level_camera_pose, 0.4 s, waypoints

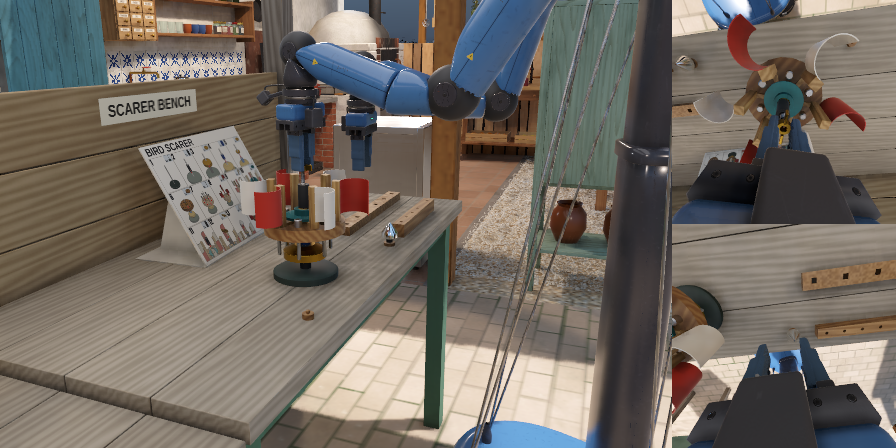R 58 260 1439, 0 100 0, 34 0 94, 44. L -72 222 1230, 0 100 0, -65 0 -76, 18. Base. Camera 464, 0 27 96, 100 2 0
R514565610500600500534500594044 L482555557500600500435500424018 B500500500

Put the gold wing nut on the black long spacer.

R515565610500600500533499594044 L482556558500600500435500424008
